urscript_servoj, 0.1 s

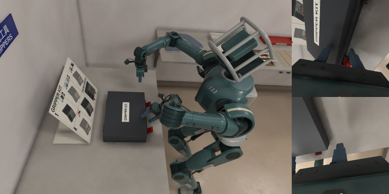R joints 93 49 -90 98 -85 95 -133, 467 -237 111, -6 0 -100, 5 -100 0, 0. L joints 108 11 -122 125 50 -78 38, 417 34 56, 66 3 -75, -75 -3 -66, 56. Torso joints 318. Base. Camera 501 790 999, -6 -70 -71, -100 -1 9
servoj([1.6249, 0.8529, -1.5630, 1.7069, -1.4825, 1.6561, -2.3288]) # right
rq_move(255) # right
servoj([1.8840, 0.1881, -2.1364, 2.1882, 0.8713, -1.3650, 0.6638]) # left
rq_move(126) # left
set_torso([0.318])
set_base([0.000, 0.000, 0.0000])

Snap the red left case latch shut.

servoj([1.6242, 0.7707, -1.5753, 1.6568, -1.4768, 1.6476, -2.2972]) # right
rq_move(254) # right
servoj([1.8838, 0.1801, -2.1271, 2.2182, 0.8792, -1.3971, 0.6949]) # left
rq_move(146) # left
set_torso([0.320])
